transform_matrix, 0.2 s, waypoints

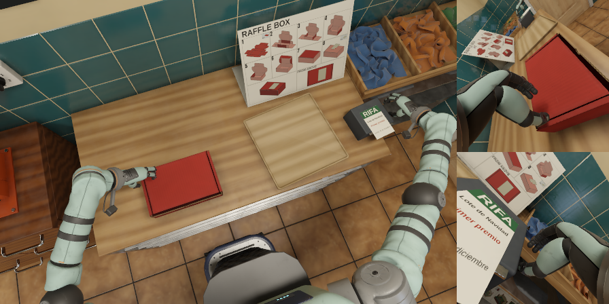R 494 -698 61, 31 0 -95, 95 0 31, 31, tips 13 18 104, 18 61 105, 3 61 105. L 504 217 132, 0 0 -100, -25 97 0, 38, tips 13 -14 104, 17 -65 105, 4 -65 105. Base. Camera 251 31 1010, 28 -10 -95, -33 -94 1
right matrix: -0.002 0.951 0.310 0.494 1.000 0.001 0.002 -0.698 0.002 0.310 -0.951 0.061; gripper: 0.031; thumb: 0.013 0.018 0.104; index: 0.018 0.061 0.105; middle: 0.003 0.061 0.105
left matrix: -0.969 -0.245 -0.004 0.504 -0.245 0.969 -0.003 0.217 0.005 -0.001 -1.000 0.132; gripper: 0.038; thumb: 0.013 -0.014 0.104; index: 0.017 -0.065 0.105; middle: 0.004 -0.065 0.105
base: 0.000 0.000 0.000

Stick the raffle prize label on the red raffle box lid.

right matrix: -0.002 0.951 0.309 0.495 1.000 0.001 0.002 -0.698 0.001 0.309 -0.951 0.061; index: 0.018 0.061 0.106
left matrix: -0.969 -0.245 -0.004 0.504 -0.245 0.969 -0.004 0.217 0.005 -0.003 -1.000 0.132; gripper: 0.039
